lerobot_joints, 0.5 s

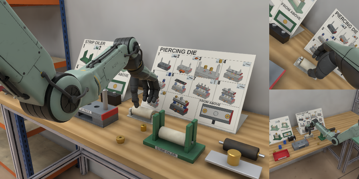R joints -10 29 75 -7 -68 10, 766 119 80, 0 0 -100, 100 0 0, 50, tips 19 22 149, 27 90 150, 5 90 150, -17 91 146. Torso joints 741. Base. Camera 45 -358 428, 77 55 -33, 57 -82 -1
{"j1.pos": -10.0, "j2.pos": 29.5, "j3.pos": 75.0, "j4.pos": -6.6, "j5.pos": -68.3, "j6.pos": 10.5, "grip.pos": 43, "thumb_x.pos": 19.4, "thumb_y.pos": 21.7, "thumb_z.pos": 148.6, "index_x.pos": 27.2, "index_y.pos": 90.4, "index_z.pos": 149.7, "middle_x.pos": 5.3, "middle_y.pos": 90.4, "middle_z.pos": 149.9, "ring_x.pos": -16.6, "ring_y.pos": 90.6, "ring_z.pos": 145.7, "t1.pos": 741.3, "forward.pos": 0.0, "left.pos": 0.0, "turn_left.pos": 0.0}

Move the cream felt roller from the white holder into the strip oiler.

{"j1.pos": -10.1, "j2.pos": 28.8, "j3.pos": 68.6, "j4.pos": -7.0, "j5.pos": -61.0, "j6.pos": 11.5, "grip.pos": 43, "thumb_x.pos": 19.4, "thumb_y.pos": 21.2, "thumb_z.pos": 148.6, "index_x.pos": 27.1, "index_y.pos": 90.9, "index_z.pos": 149.6, "middle_x.pos": 5.3, "middle_y.pos": 90.5, "middle_z.pos": 149.9, "ring_x.pos": -16.6, "ring_y.pos": 90.7, "ring_z.pos": 145.7, "t1.pos": 741.4, "forward.pos": 0.0, "left.pos": 0.0, "turn_left.pos": 0.0}
